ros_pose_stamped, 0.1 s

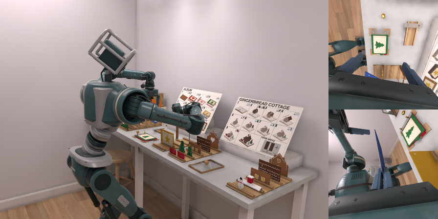R 394 -22 200, -59 75 -31, 42 -5 -91, 5. L 422 177 225, 0 0 -100, 97 -25 0, 110. Base. Camera -619 -1310 574, 61 77 -20, 79 -61 3
right_pose: {position: {x: 0.3938, y: -0.0222, z: 0.1998}, orientation: {x: -0.717, y: -0.376, z: 0.105, w: 0.577}}
right_gripper: {position: 0.0047}
left_pose: {position: {x: 0.4222, y: 0.1775, z: 0.2250}, orientation: {x: -0.790, y: -0.613, z: -0.002, w: 0.000}}
left_gripper: {position: 0.1100}
base: {forward: 0.0000, left: 0.0000, turn_left: 0.000}

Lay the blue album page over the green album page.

right_pose: {position: {x: 0.4018, y: -0.0121, z: 0.1994}, orientation: {x: -0.705, y: -0.329, z: 0.149, w: 0.611}}
right_gripper: {position: 0.0000}
base: {forward: -0.0001, left: -0.0002, turn_left: 0.000}
